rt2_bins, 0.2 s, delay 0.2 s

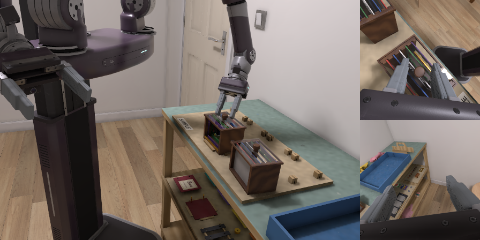R 289 -434 354, 90 -23 -38, -26 -97 -1, 94. L 422 165 139, -5 -61 -79, -100 8 1, 42. Base. Camera 668 -784 543, -37 83 -41, 91 42 4

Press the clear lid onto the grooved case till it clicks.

0 128 128 128 128 128 128 0 129 146 153 128 128 128 101 128 128 128
